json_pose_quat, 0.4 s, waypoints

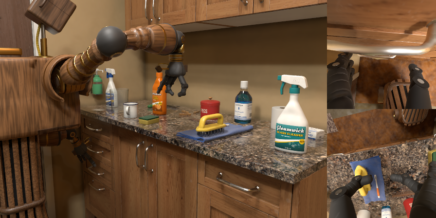R 419 -510 1081, 0 0 -100, 10 99 0, 37, tips 0 -28 129, 23 102 130, 0 26 131, -23 103 129. L 352 237 594, 48 0 -88, 0 -100 0, 126, tips 0 76 145, 23 -74 147, 0 -74 147, -23 -74 147. Camera -391 -1399 1227, 63 76 -17, 77 -64 0
{"right": {"position": [0.419, -0.510, 1.081], "rotation": [0.001, 0.051, 0.999, 0.001], "gripper": 0.037, "thumb": [0.000, -0.028, 0.129], "index": [0.023, 0.102, 0.130], "middle": [0.000, 0.026, 0.131], "ring": [-0.023, 0.103, 0.129]}, "left": {"position": [0.352, 0.237, 0.594], "rotation": [0.000, -0.969, 0.000, -0.247], "gripper": 0.126, "thumb": [0.000, 0.076, 0.145], "index": [0.023, -0.074, 0.147], "middle": [0.000, -0.074, 0.147], "ring": [-0.023, -0.074, 0.147]}}

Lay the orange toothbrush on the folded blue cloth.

{"done": true}
